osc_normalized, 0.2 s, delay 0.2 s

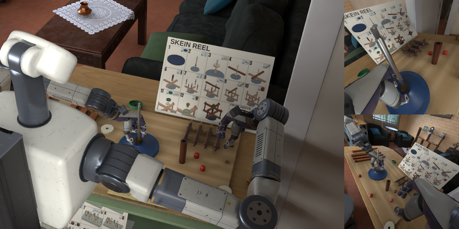R 456 -379 932, -21 27 -94, 79 62 0, 30, tips 14 24 125, 24 69 126, 7 69 125, -10 40 66, -22 39 59. L 491 -60 775, -13 -35 -93, -95 32 1, 21, tips 15 -21 124, 15 -72 126, 7 -43 74, -10 -41 66, -22 -39 60. Base. Camera -631 -614 1928, 72 28 -64, 40 -92 6

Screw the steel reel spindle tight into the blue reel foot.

[0.000, 0.000, 0.000, 0.000, 0.000, 0.000, 0.37, 0.000, 0.000, 0.000, 0.000, 0.000, 0.000, 0.000, 0.000, 0.000, 0.000, 0.000, 0.000, 0.000, 0.000, 0.000, -0.002, 0.000, 0.004, -0.003, 0.004, 0.476, 0.55, 0.000, 0.000, 0.000, 0.000, 0.000, 0.000, 0.000, 0.000, 0.000, 0.000, 0.000, 0.000, 0.000, 0.000, 0.000, 0.000, 0.000, 0.000]
